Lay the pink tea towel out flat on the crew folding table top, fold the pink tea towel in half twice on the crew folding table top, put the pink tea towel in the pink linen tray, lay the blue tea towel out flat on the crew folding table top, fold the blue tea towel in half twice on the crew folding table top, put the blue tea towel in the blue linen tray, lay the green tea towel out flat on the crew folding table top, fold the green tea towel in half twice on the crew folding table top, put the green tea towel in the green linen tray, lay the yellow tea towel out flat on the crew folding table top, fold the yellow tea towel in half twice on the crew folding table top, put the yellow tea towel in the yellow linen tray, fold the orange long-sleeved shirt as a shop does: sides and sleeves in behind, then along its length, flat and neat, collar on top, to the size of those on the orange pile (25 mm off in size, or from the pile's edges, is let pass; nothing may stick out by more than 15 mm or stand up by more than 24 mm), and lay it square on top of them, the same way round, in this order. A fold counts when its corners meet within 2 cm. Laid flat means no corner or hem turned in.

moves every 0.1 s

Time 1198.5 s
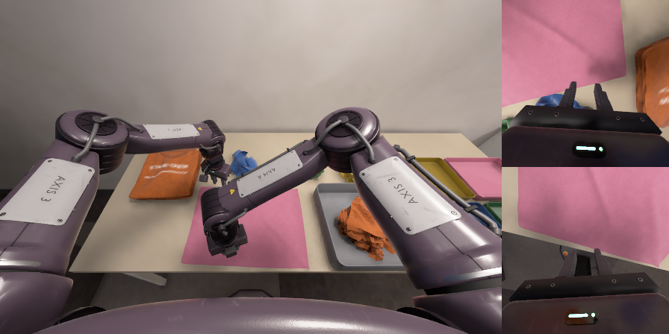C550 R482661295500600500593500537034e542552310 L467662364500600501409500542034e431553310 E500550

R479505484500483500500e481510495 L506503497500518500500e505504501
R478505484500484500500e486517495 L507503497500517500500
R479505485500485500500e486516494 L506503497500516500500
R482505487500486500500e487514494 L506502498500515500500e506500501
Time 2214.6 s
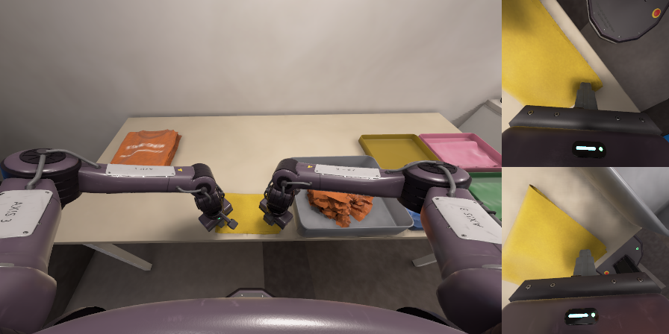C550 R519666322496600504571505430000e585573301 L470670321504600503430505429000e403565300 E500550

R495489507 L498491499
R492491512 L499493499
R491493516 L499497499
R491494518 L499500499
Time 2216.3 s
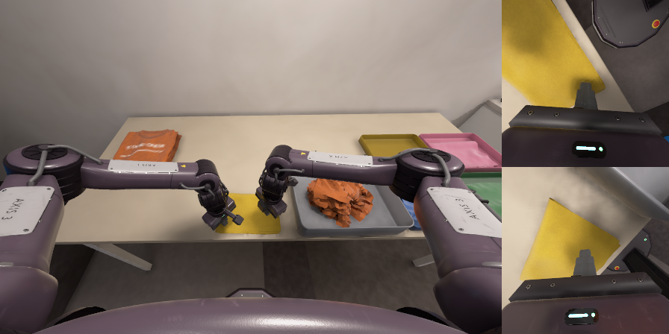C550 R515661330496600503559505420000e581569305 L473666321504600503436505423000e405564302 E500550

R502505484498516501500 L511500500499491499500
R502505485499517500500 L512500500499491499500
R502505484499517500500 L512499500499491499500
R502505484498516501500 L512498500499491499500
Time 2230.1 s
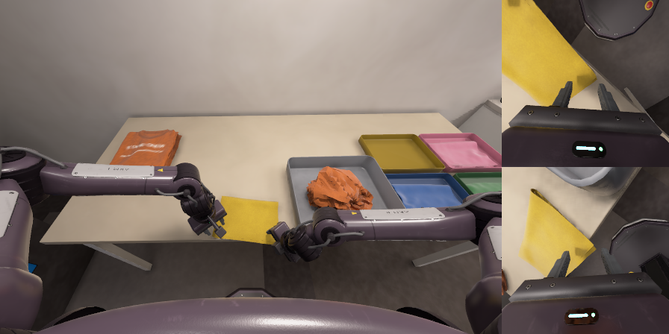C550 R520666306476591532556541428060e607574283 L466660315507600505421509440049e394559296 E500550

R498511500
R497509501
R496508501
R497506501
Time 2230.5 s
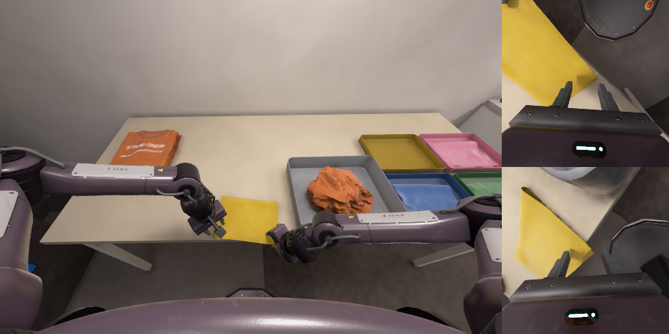C550 R519671306475591532556541428060e606576284 L466660315507600505421509440049e394559296 E500550

R498503501
hold
hold
L497504499
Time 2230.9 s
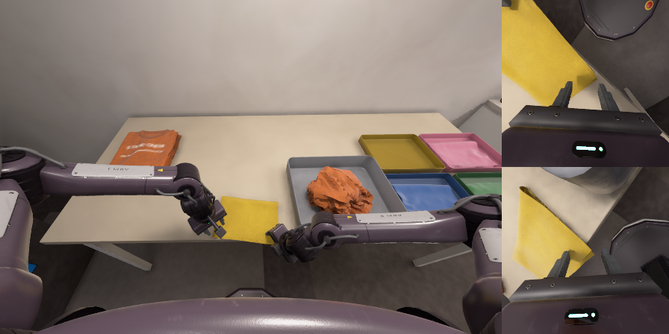C550 R519671307475591532556541428060e606576284 L466661315507600505421509440049e394559296 E500550

L496508498
L495514496
L495517496e508505505
L496517496e509505506
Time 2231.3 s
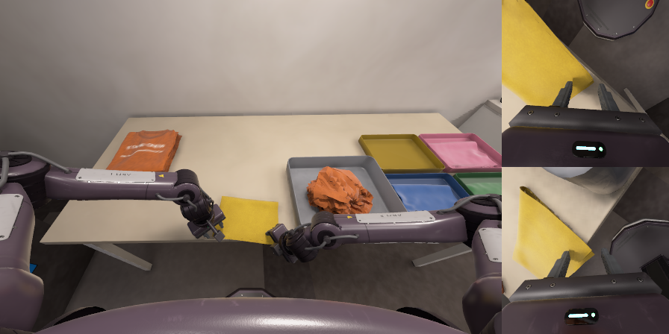C550 R519671307475591532556541428060e606576284 L465667314507600505421509440049e394561296 E500550

L497515498e509505506
L497513499
L497510499
L498507499
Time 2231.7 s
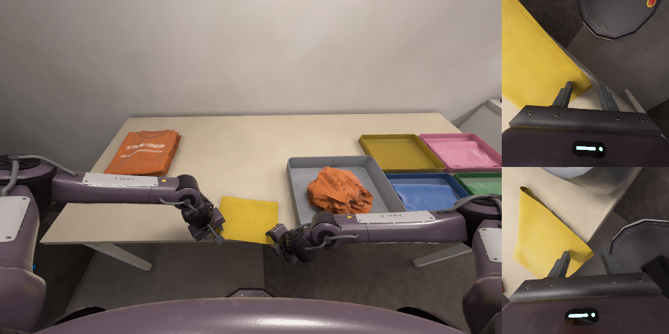C550 R519671307475591532556541428060e606576284 L464671314507600505421509440049e395564296 E500550

L499504499
hold
hold
R499501500500500500492 L499504499500500499494
hold
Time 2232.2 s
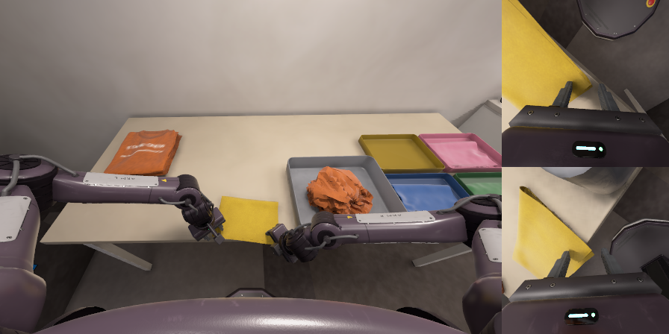C550 R519671307475591532556541428060e606576284 L464671314507600505421508440049e395564296 E500550

hold
L499504499501500500504
L500504501501500499500
hold
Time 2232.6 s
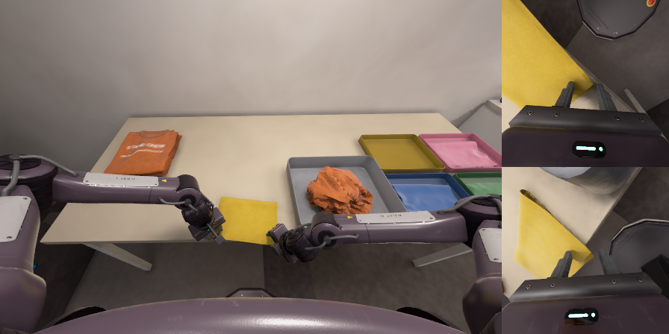C550 R519671307475591532556541428052e606576284 L464671314507600505421508440043e395564296 E500550

R498500500500500500493 L499504500500500499494
R497500501 L500504501
R497500501500500499492 L501504502501500500487
R497500502 L503504503
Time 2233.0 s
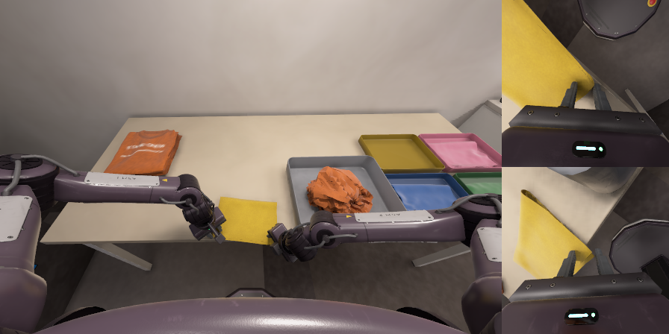C550 R519671307476591532556541428037e606577284 L465671315507600505421509440030e395564296 E500550

R497499502500501500493 L501504501500500500493
R497499502 L501504501
R497500501500500500492 L500504500500500500494
R497500501 L500504501
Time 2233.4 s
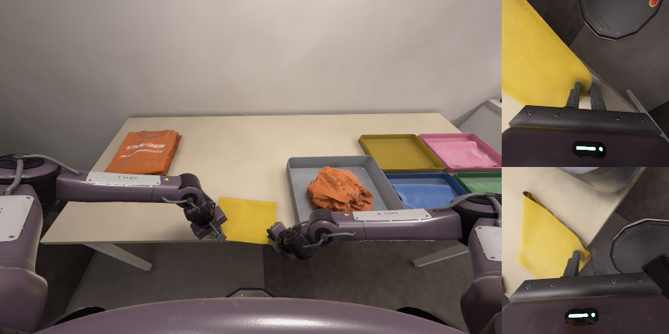C550 R518671308476591532555541427022e605577285 L466671315508600506421510440018e396564297 E500550

R498500501500500500492 L500504500500500501493
R498499502 L501504500
R498499502500500500494 L500505500500499500496
R497500501 L500505501
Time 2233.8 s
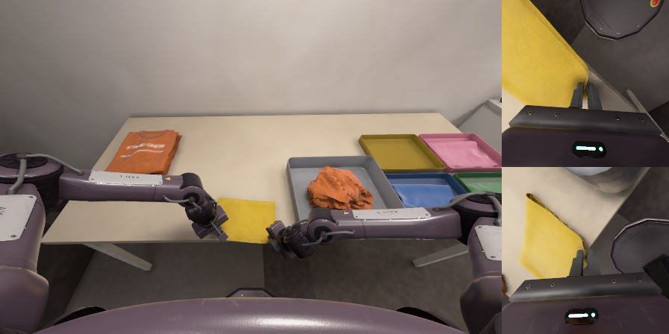C550 R517670309475591532555541427008e605577285 L467671316508600506421510440008e397564297 E500550

R497501501 L500505501
R497500501500500499495 L501505501
R497500502 L501505501
R498501501 L501505501
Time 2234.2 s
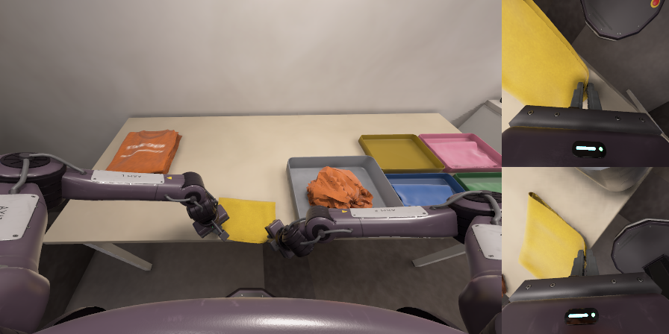C550 R517670310476591533556541427004e604577286 L467671317508600506421509439007e398564298 E500550

R498501501 L501505501
hold
L499505500500500501495
hold
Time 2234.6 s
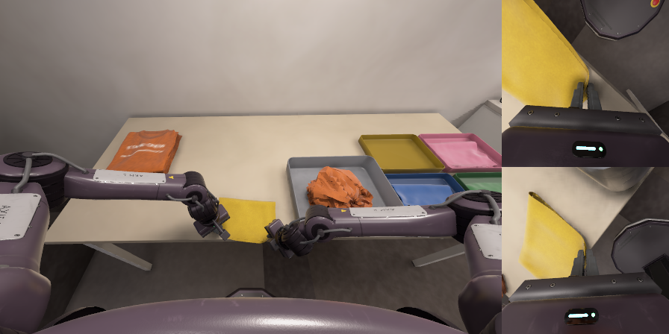C550 R517670310476591533556541427004e604577287 L468671317507600506421509440007e398564298 E500550

L499505500500500500500
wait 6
R499501500
L498504499
R499500501 L498502499
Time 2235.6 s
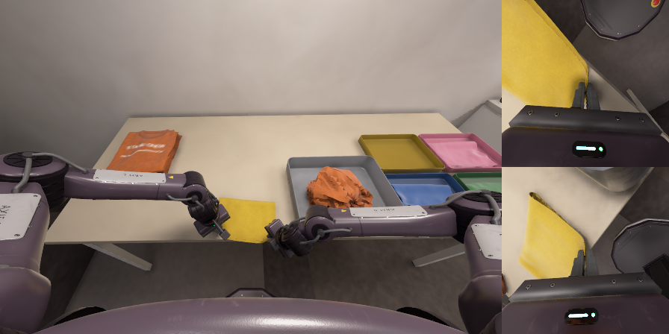C550 R517670310476591533556541427004e604577287 L468671317507600506421509440004e398564298 E500550

R499499501 L498500499
R499498500e507492496 L498499499
R499498499e507492496 L499498499
Re507494495 L499499499
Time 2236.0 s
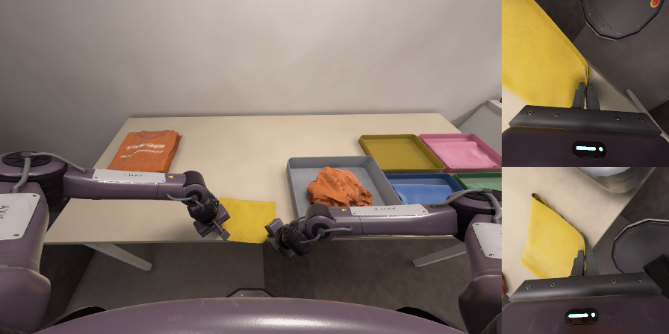C550 R517669310476591532555541427004e604576287 L468670317507600505421509440003e398564298 E500550

hold
hold
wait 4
R499500500 L499499499501499500500
R499498500500501499500 L499498499501497499500
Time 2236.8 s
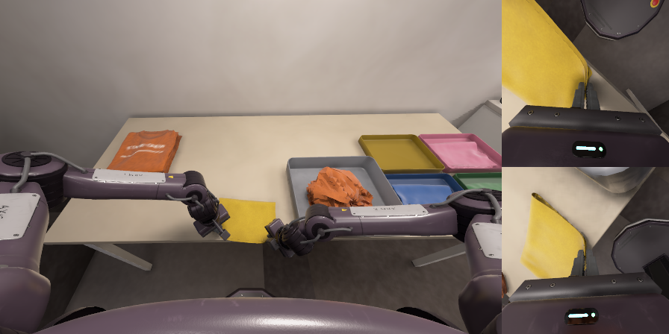C550 R517669310476591532556540427004e604576286 L468670317507600506421509439003e398564298 E500550

R499496502499502499500 L500495500502495498500
R498494503498502498500 L500493500504493498500
R498492505498502497500 L499491500505491497500
R498490506498503497500 L499490501505490497500
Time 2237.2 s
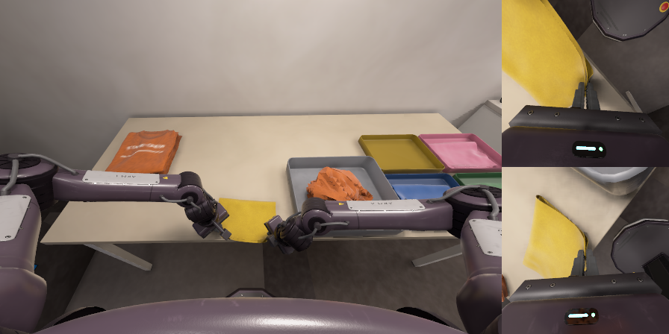C550 R517666312479593531554538425004e601576289 L468666317509599512428515432003e395563296 E500550

R498488506498504497500 L500489501505490497500
R499487506498503497500 L501488500505490497500
R499486507498503497500 L500486499505489496500
R499486507498504497500 L499485500506489496500
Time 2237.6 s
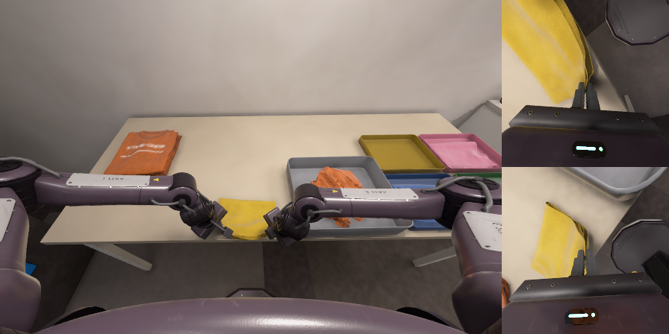C550 R517660315484594529552533421004e598574293 L469660317511597521441523423003e391562293 E500550

R498484508500505498500 L498485501506489496500
R498483509501505500500 L498484502506489495500
R498482508503506503500 L499483505506490494500e499492501
R499481509506508505500e517489491 L500482508507491494500e499493501
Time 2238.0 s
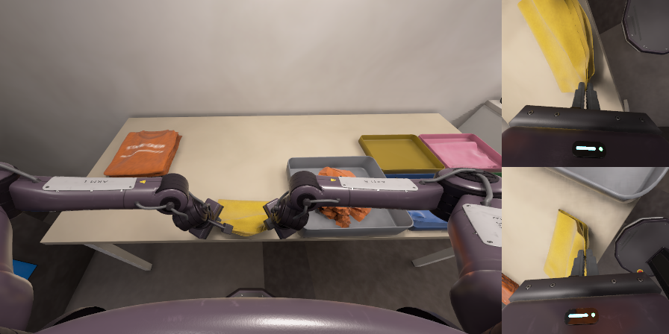C550 R517652319486594532545535418004e597571295 L469652319514594532456535417003e387560289 E500550

R499481510506509506500 L499481510506491494500
R498480511505508506500 L498481511505492494500
R498480514503508505500 L498481514503493494500
R499479517502508504500 L498481517502493495500
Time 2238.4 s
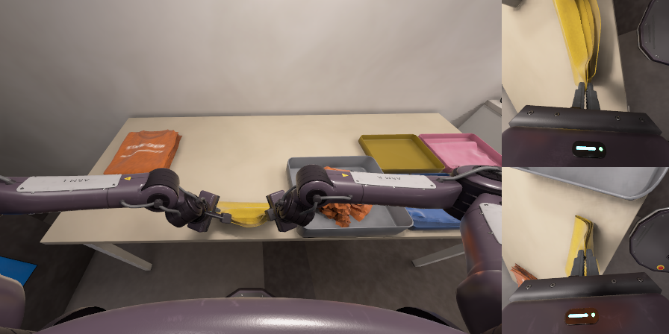C550 R517643325482590540531544416004e600568294 L469643324518590541470544416003e383557285 E500550

R499479518501507504500 L498481518501493496500
R498479518500506504500 L499480518500494496500
R498477518500505504500 L499478518500494496500
R498475518501505504500 L498476518501495496500
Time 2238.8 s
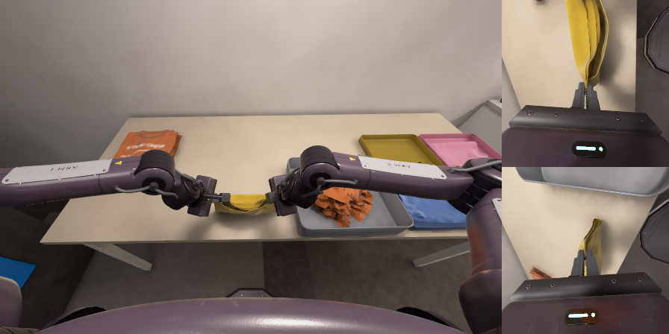C550 R517634333481588542520546414004e600564294 L469634332519588543481546413003e383554285 E500550

R499475517502505504500 L498475517501496496500e507486509
R498474516502504504500 L498475517501496496500
R498474516502504504500e510486493 L498474517502495495500
R498473516503504504500 L498473516503496495500
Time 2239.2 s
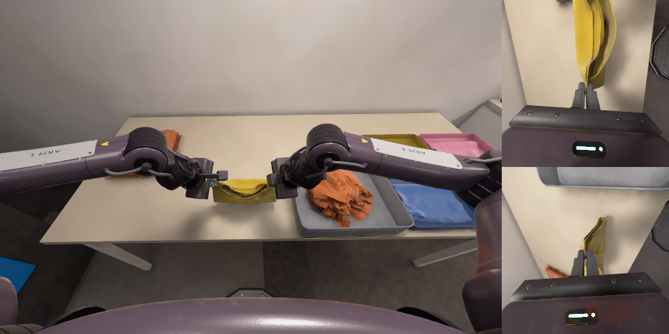C550 R516623340478586546513549414004e601559294 L469623339521587545488548413003e382549284 E500550

R498472515503504505500 L497472515504496495500
R499471514504504505500 L496472514504496495500
R499470515504504505500 L498471514504497495500
R498472515504503504500 L499471515504497496500
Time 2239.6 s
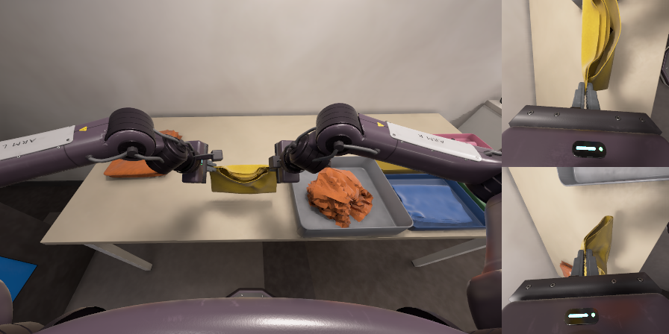C550 R517610348475582552503554416004e603555294 L469609347525582552498554416003e380547282 E500550

R498472516504503502500 L499473516504497498500
R498472515504503501500 L499474515504497499500
R498473515503503501500 L499474515504498499500
R498474514503502501500e504487497 L499473515503498499500
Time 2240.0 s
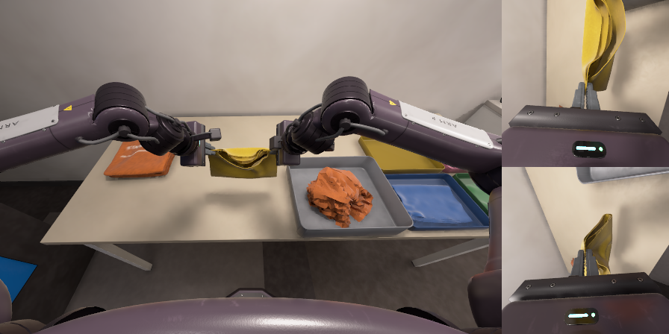C550 R516597355475578557498559419004e601551295 L469597354525578557503559419003e381543283 E500550

R498475514504502500500e505483495 L499474515503498499500e513485513
R499477513503502500500e504482495 L498477513503498499500
R498483509502502501500e506488494 L498483509503498499500
R498490505 L498491505
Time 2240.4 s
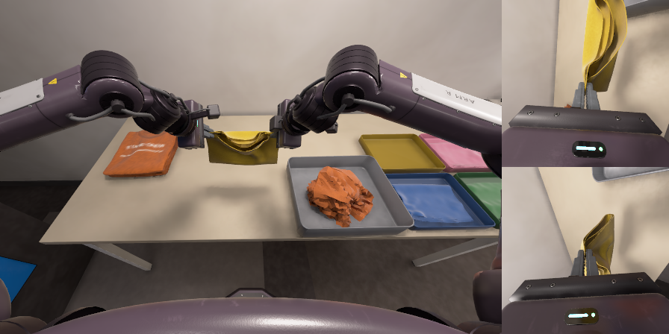C550 R516587360475576561495562421004e600542296 L469586360524575561506562422003e383539284 E500550

hold
R499499500501500500500
L499501499
hold
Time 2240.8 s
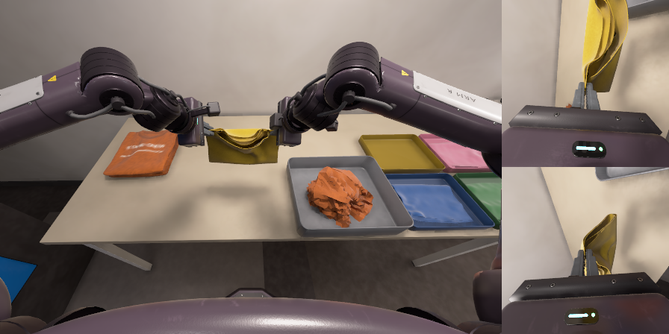C550 R516586361475575562495563422004e600542296 L469586361524575562506562422003e383539284 E500550

hold
hold
L497501499
hold
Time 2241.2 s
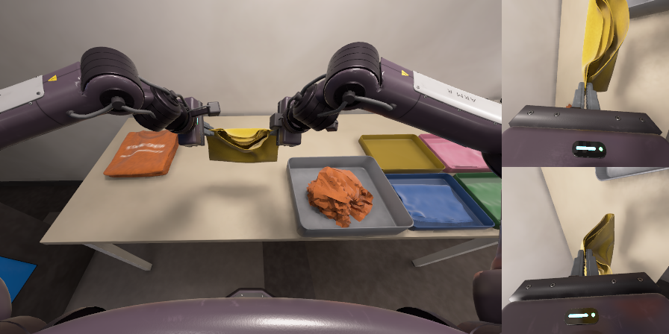C550 R516586361475575562495563422004e600542296 L469586361524575562506562422003e383539284 E500550

hold
hold
hold
hold
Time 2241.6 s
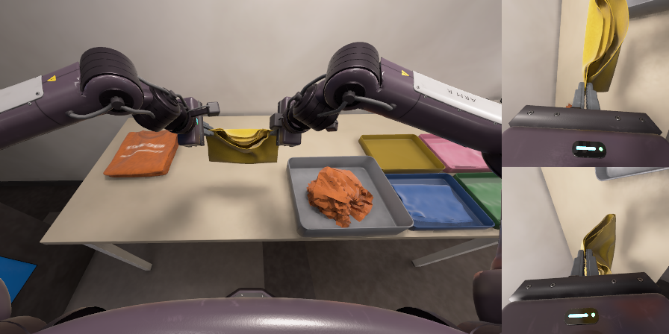C550 R516586361475575562495563422004e600542296 L469586361524575562506562422003e383539284 E500550

hold
hold
hold
hold
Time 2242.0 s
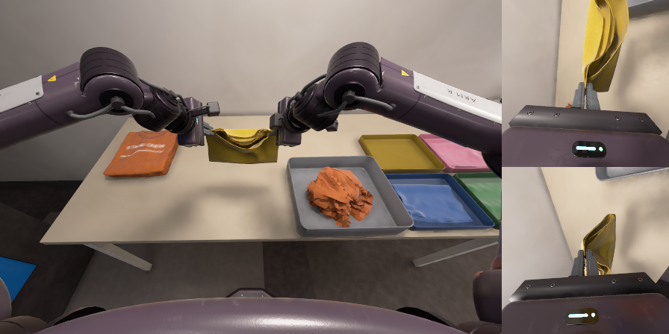C550 R516586361475575562495563422004e600542296 L469586361524575562506562422003e383539284 E500550

hold
hold
B500497500
B501493500
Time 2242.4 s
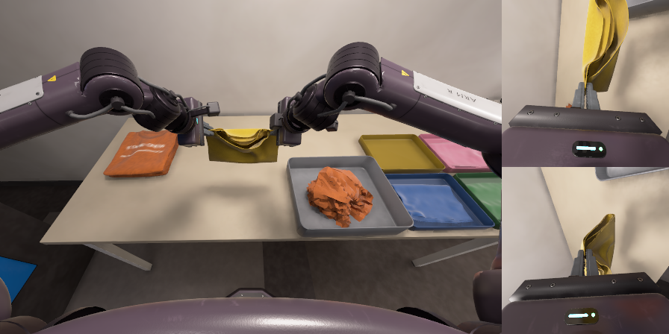C550 R516586361475575562495563422004e600542296 L469586361524575562506562422003e384539284 E500550

B502487500
B502482500
B502477500
L499500499 B503472499
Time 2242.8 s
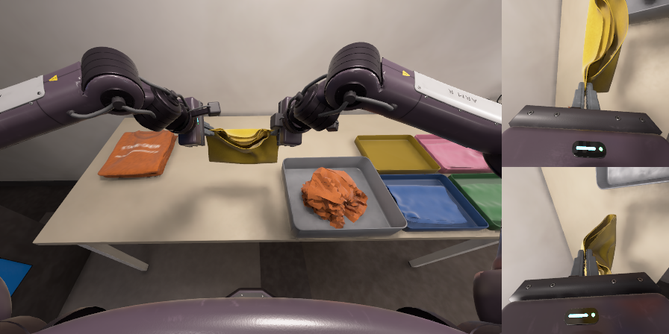C550 R517586361475575562495562422004e600543296 L469586361524575561506562422003e384539285 E500550

R498500498 B504467499
B505463500
B505459500
B505455500
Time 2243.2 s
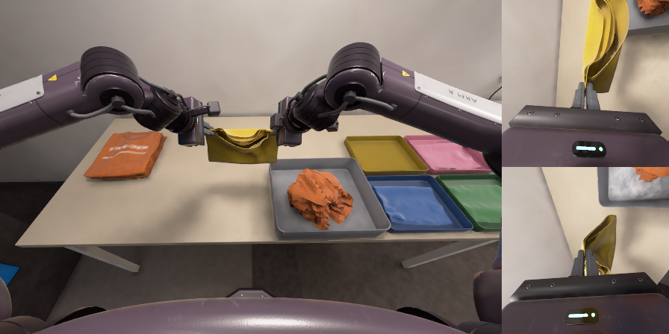C550 R517586361475575562495563422004e600543296 L469585361524575562506562422003e384539285 E500550

B505451500
B506448499
B506445499
B507442499
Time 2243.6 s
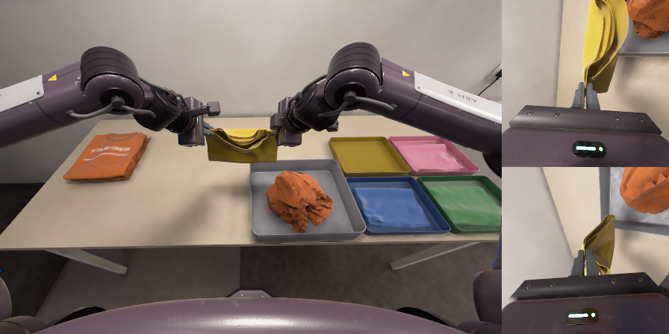C550 R517586361475575562495563422004e600543296 L469585361524575562506562422003e384539285 E500550

B507439500
B507437500
B507435500
B508435500
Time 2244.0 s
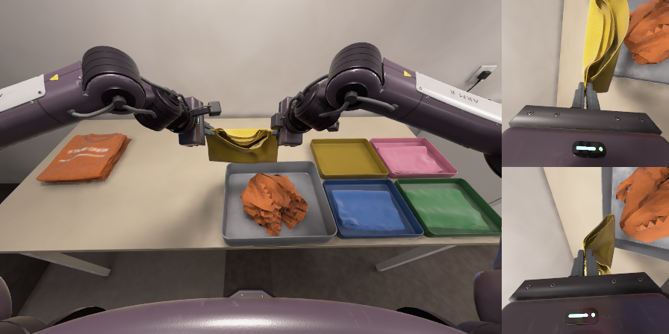C550 R518586361476575562495562422004e607542296 L470586361524575561506562422003e390538286 E500550

B508434499
B508433498
B508433499
B508434500
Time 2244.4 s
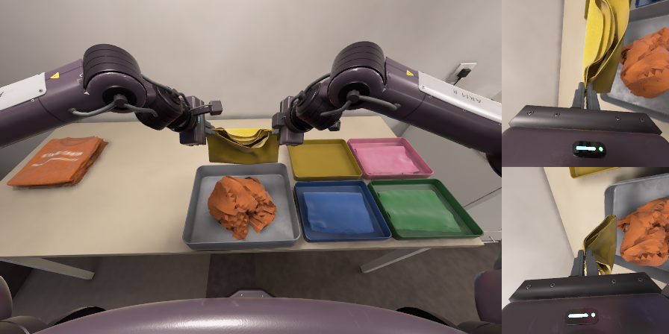C550 R517585361475575562494562422004e599542295 L469585361523575561505562422003e382538285 E500550

B507436500
B507437500
B507437499
B507439499
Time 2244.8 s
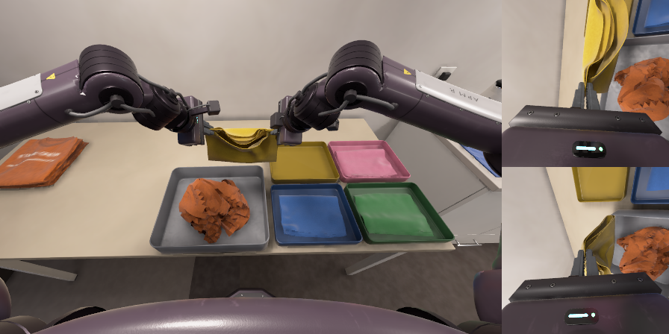C550 R517585361476575562495563422004e605542296 L469585361524575562506562422003e388538286 E500550

B507442499
B507444500
B506448500
B505452500
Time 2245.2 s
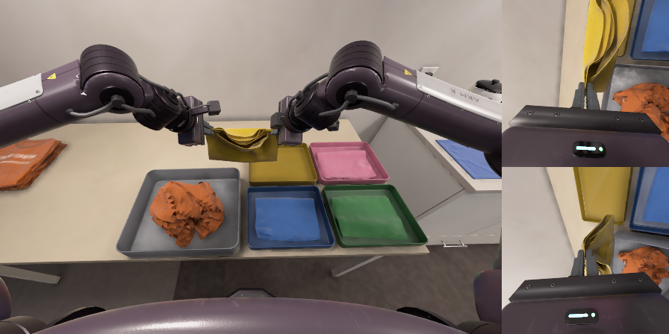C550 R517585361475575562495562422004e605541295 L469585361524575561506562422003e388537285 E500550

B505456500
B505459500
B504462499
B503467499
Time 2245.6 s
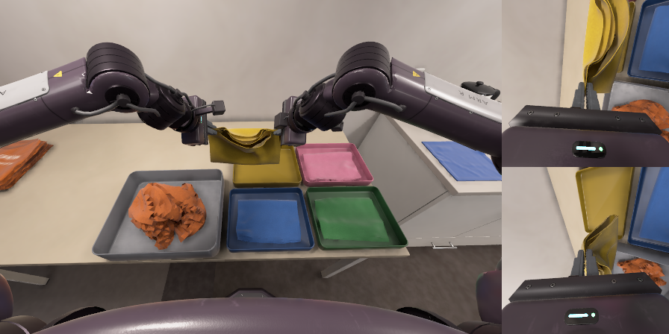C550 R520585361475575562494562422004e605542294 L472585361524575562506562422003e388537286 E500550

B503473500
R495498498500500499500 B503478500
B502483500
B502488500
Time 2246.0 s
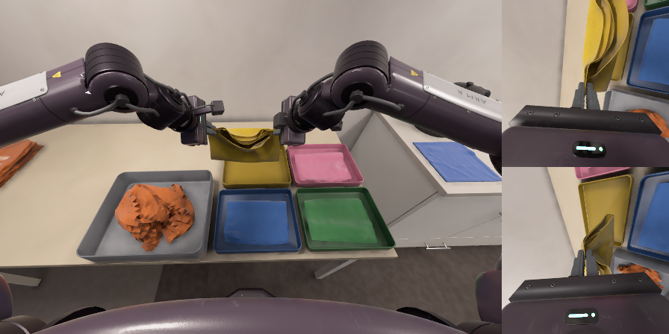C550 R519585361475575561495562422004e606542294 L472585361524575562506562422003e389537286 E500550

B501492500
hold
hold
R498499498
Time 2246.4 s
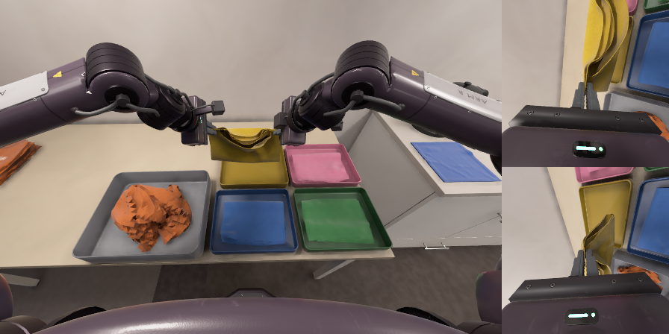C550 R519585361475575561495562422004e605542294 L472585361524575561506562422003e388537286 E500550

hold
hold
hold
hold
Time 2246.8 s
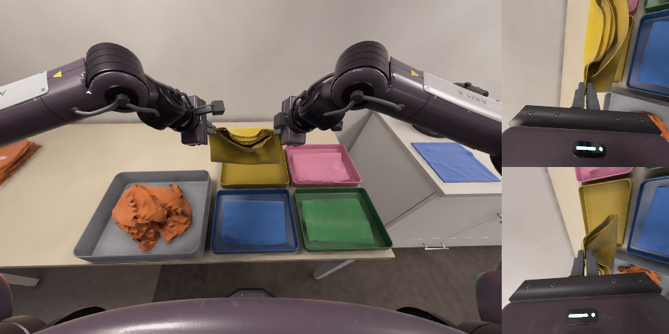C550 R520585361476575561495562422004e605542294 L472585361524575561506562422003e389537286 E500550

hold
hold
hold
hold
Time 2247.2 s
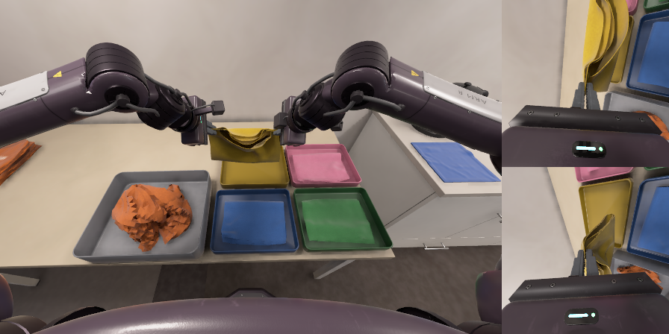C550 R520585361476575561495562422004e605542294 L472585361524575561506562422003e389537286 E500550

hold
hold
hold
hold
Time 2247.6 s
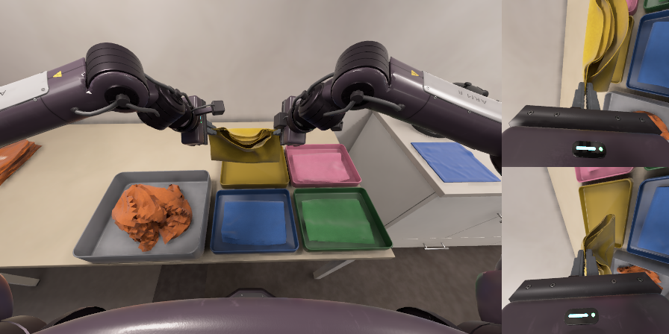C550 R520585361476575561495562422004e605542294 L472585361524575561506562422003e389537286 E500550

hold
hold
hold
hold
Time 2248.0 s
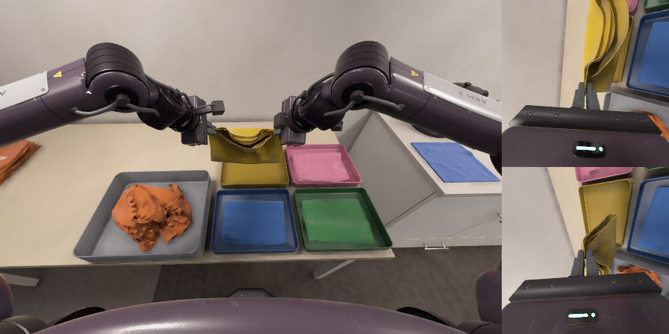C550 R520585361476575561495562422004e605542294 L472585361524575561506562422003e389537286 E500550

hold
R501501503 L501501503
R503504509500500501500 L503504509500500499500
R505510519500500503500 L505509518500500498500
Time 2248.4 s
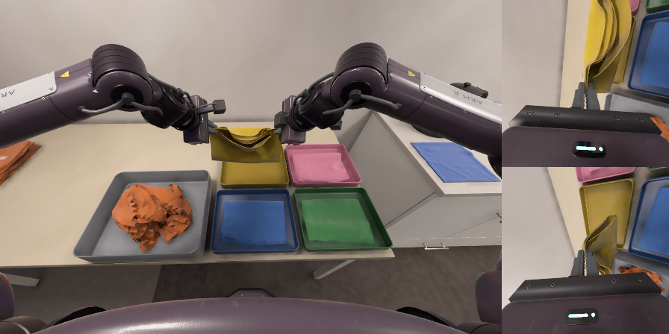C550 R520586363475575561495562422004e606543294 L472586363525575561506562422003e390537287 E500550

R506514527500500504500 L506514525500499497500
R507515531501500504500 L506516529501499496500
R508516531501499504500 L506516530501499496500
R508517531501499504500 L506516530501499496500
